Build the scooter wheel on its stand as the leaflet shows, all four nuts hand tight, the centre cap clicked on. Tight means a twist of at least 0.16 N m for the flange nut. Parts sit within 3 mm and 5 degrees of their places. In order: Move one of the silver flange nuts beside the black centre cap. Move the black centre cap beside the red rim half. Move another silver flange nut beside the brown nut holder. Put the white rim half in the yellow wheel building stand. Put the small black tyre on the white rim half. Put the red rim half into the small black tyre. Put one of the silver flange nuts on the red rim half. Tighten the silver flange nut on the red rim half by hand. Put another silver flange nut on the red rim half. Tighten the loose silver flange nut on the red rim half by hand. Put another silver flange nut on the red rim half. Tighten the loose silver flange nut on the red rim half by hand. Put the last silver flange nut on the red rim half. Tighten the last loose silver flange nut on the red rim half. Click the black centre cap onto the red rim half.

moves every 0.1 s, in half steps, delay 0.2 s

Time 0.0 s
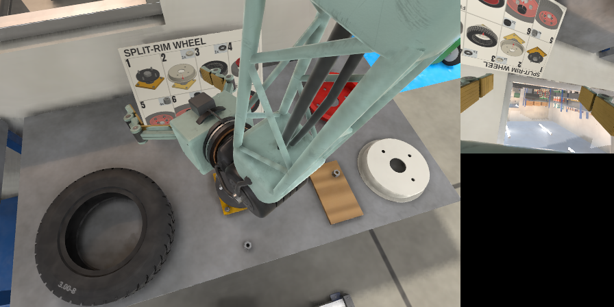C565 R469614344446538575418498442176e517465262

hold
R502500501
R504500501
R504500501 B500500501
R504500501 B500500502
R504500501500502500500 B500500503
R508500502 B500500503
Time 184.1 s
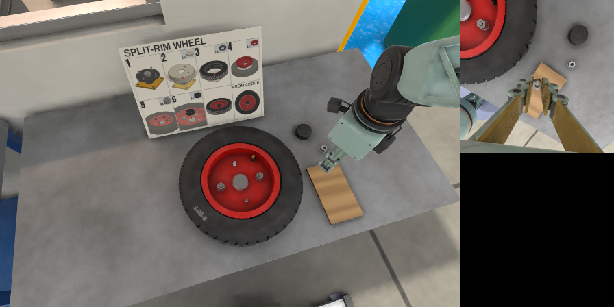C565 R571657317501600500570499572018e557492232

R436498476498426501500
R434502475497426503500
R435502473497426503500
R436500476499426504500
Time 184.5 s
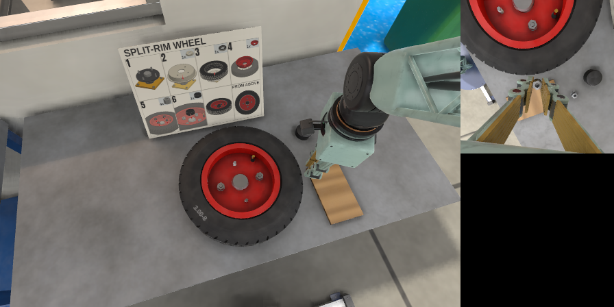C565 R558655312502600501519499598018e551489227

R434502475499426504500
R437502474499428504500
R437502474499428502500
R435500473499426502500
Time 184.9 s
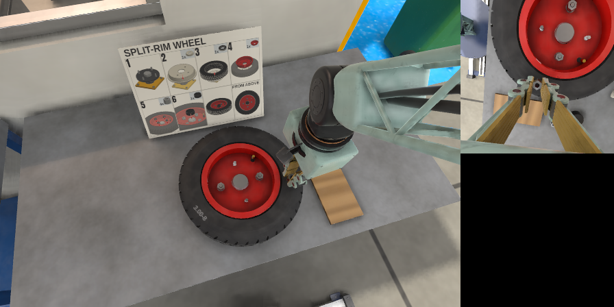C565 R543656307501600500463500593018e544487224

R434500475497426503500
R436502476497426503500
R438504476497426503500
R448508479499432504500
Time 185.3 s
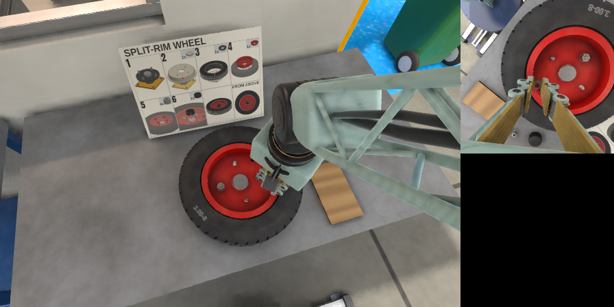C565 R529656301502600501419501558018e538486220

R459516484499440504500
R472526488499458504500
R483530493498478501500
R494520498499492502500
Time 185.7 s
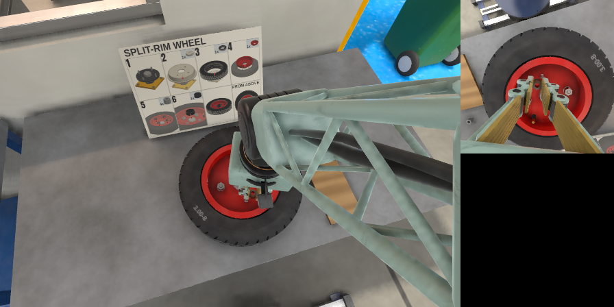C565 R517658297501600501400501509018e532486219

R498506501499498502500
hold
hold
R500512500
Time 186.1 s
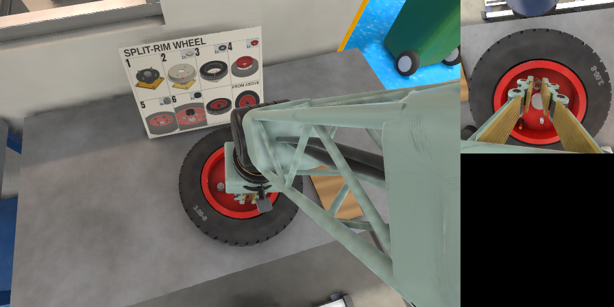C565 R515662296500600500400500499018e531487222

R500524500
R500526500
R500518500
R500516500
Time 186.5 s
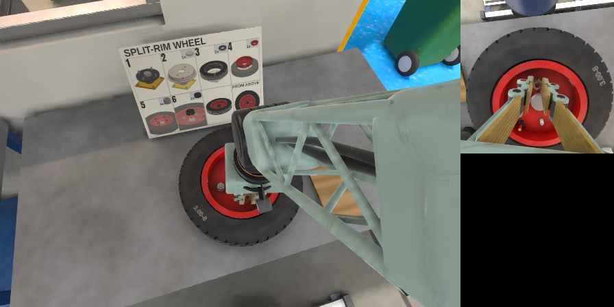C565 R515665296500600499400500499018e531488224

R500516500
hold
hold
hold
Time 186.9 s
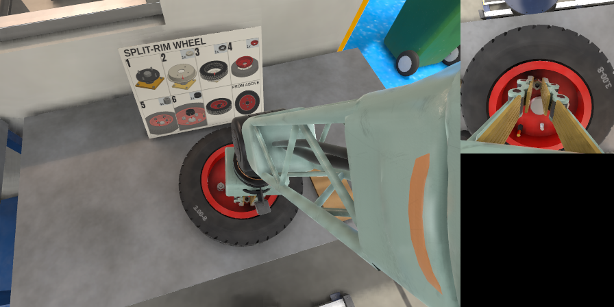C565 R515669296500600500400500499018e530490227

R502500501500534500500
R502500501502570501500
R502500501500582500500
R502500501500582500500
